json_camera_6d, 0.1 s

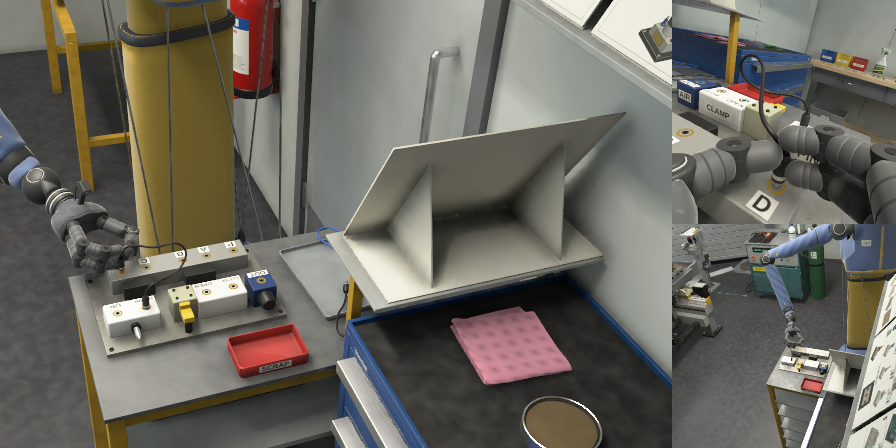R -406 65 1669, 72 54 -43, -63 27 -72, 0, tips 0 -13 160, 15 5 159, -15 12 161. Base. Camera 1116, 6 -82 -57
{"arm": {"position": [-0.406, 0.065, 1.669], "rotation": [0.275, -0.796, -0.539, -0.633, 0.272, -0.725], "gripper": 0.000, "thumb": [0.000, -0.013, 0.160], "index": [0.015, 0.005, 0.159], "middle": [-0.015, 0.012, 0.161]}, "base": [0.000, 0.000, 0.000]}

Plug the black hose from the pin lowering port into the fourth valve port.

{"arm": {"position": [-0.407, 0.067, 1.671], "rotation": [0.276, -0.795, -0.540, -0.633, 0.272, -0.725], "gripper": 0.000, "thumb": [0.000, 0.003, 0.149], "index": [0.015, -0.004, 0.153], "middle": [-0.015, -0.005, 0.152]}, "base": [0.000, 0.000, 0.000]}
